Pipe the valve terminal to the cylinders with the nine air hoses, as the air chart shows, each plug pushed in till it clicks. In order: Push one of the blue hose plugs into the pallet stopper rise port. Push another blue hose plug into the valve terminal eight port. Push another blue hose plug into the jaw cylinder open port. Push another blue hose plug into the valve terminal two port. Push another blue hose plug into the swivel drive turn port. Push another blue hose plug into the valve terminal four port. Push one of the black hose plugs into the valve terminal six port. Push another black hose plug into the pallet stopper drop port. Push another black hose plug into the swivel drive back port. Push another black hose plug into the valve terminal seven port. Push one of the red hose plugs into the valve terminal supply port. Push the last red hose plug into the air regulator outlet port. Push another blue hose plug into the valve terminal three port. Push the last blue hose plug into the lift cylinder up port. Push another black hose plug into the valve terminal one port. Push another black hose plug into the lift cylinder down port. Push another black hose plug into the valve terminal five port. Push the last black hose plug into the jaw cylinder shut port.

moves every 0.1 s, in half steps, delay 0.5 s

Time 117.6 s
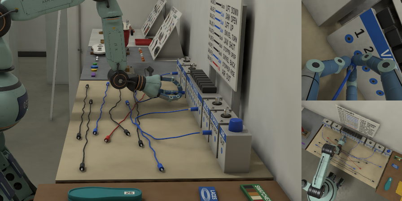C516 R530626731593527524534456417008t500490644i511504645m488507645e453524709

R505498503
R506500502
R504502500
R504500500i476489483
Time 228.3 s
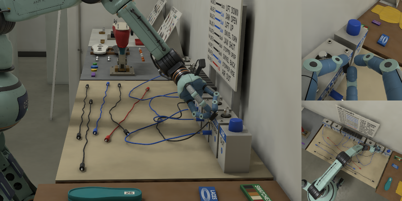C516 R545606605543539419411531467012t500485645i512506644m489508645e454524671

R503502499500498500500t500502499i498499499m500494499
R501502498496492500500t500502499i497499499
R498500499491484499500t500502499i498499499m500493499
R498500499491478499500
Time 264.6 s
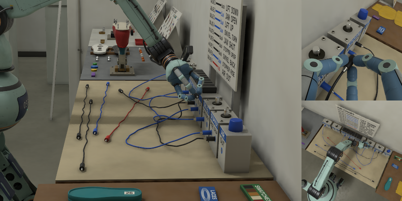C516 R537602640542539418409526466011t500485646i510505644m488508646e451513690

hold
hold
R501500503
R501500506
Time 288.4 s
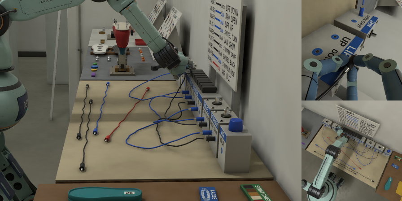C516 R535609764531537587529409528012t500485646i511506644m487507646e455524700

hold
Rt500501499
Rm502500499
Ri498498499
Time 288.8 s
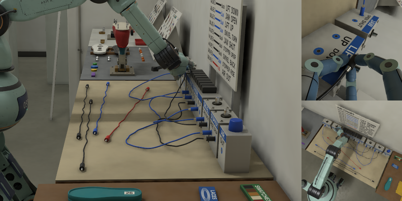C516 R536609763531537587529409528013t500486646i513507645m486507646e455525699

Rm502501500
Rm501501500
hold
Rt500502499i494496497m503499499
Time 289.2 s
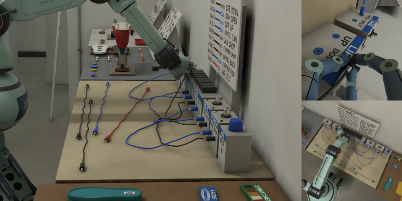C516 R536609764531537587529409528013t500486646i513508646m487507646e455525699

Rt500507497i488492493m509495495
Rt501513493i481488488m516491490
Rt501514492i479487486m518490489
Rt501513493i478488486m516490490
Rt501513493
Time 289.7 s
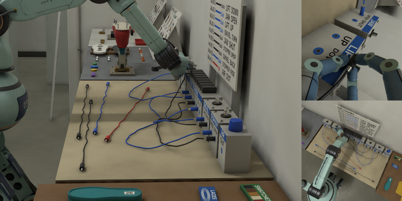C516 R536609763531537587529409528013t500486646i513507645m488508646e455525699

Rt501512494
Rt501512493
hold
R504502498
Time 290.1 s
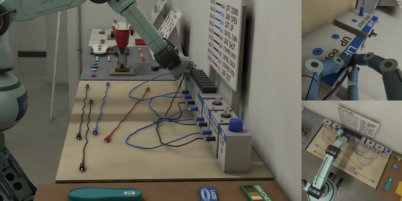C516 R536609764531537588529409528010t500488645i513506645m491508645e455525700

hold
Rt501512494
Rt501512494
Rt501512494i478489486m514490491
Rt501516491i474488481m518488487
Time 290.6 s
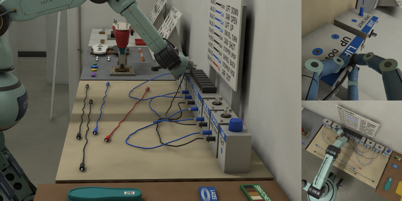C516 R536609764531537588529409528010t500488645i513506645m491508645e455525700

Rt502517490i473487480m520487486
R500502500t502517490
R500500500t502517490m520487485
R499498502t502517490
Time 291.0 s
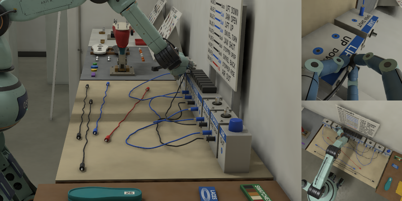C516 R536609763531537588529409528009t500487645i512506645m491508645e455525699

R496496500t502517490
R494494498t502516490m519487486
R490492496502504501500t502511494i481491487m513491492
R484490492503508502500t502511494
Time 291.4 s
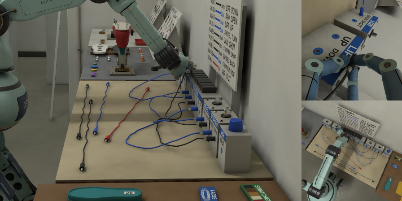C516 R536609763531537587529409528009t500488645i511506645m490508645e455525699

R474486486507514504500t502511495
R467482477510518506500t502511494i481491487m513492492
R465486469514524509500t502512494
R468494461515528510500t502512494
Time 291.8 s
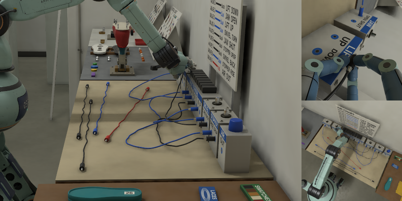C516 R535608763532537587529409528008t500488645i511506644m490507645e455523699

R472500451515528510500t502512494i481490487m514492492
R473504445515528510500t502512494
R474506444515528510500t502512494
R478506441517528511500t502512493
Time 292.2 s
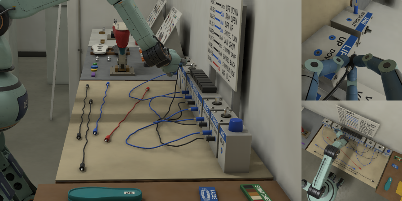C516 R529605759541533585536408518009t500487645i510506644m489507645e452516698

R483506440517530511500t502512493
R487506438515530510500t502512494i483490488m514493492
R488508436515528510500t502513493i481489486m516492490
R488508436515528510500t502512495i483490488m514493492
